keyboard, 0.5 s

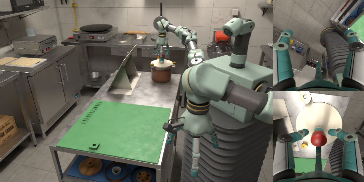R 186 573 1706, -1 100 -1, 77 0 -64, 63, tips 0 -39 146, 33 20 146, -35 21 146. L 156 476 508, 0 100 -1, -77 0 63, 142, tips 0 82 146, 71 -41 147, -71 -41 147. Base. Camera 779, -1 46 89, 100 3 0

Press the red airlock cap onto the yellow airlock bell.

R> a3 r34 s7 z2 index 1 0 1
